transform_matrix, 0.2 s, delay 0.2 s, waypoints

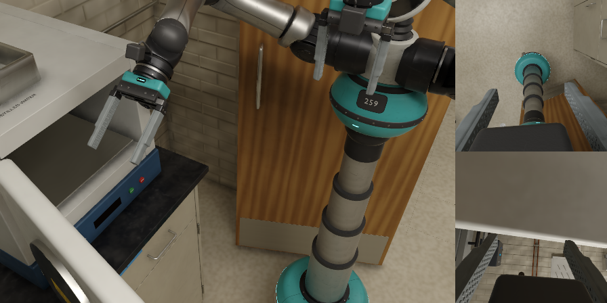R 581 -329 1426, 84 4 -54, -4 100 0, 80. L 339 -18 1531, 0 0 -100, 0 -100 0, 80. Camera 968 117 1917, -65 -37 -67, -49 87 0
right matrix: -0.540 -0.043 0.841 0.581 -0.023 0.999 0.036 -0.329 -0.841 0.000 -0.540 1.426; gripper: 0.080
left matrix: 1.000 0.000 0.000 0.339 0.000 -1.000 0.000 -0.018 0.000 0.000 -1.000 1.531; gripper: 0.080

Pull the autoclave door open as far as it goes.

done
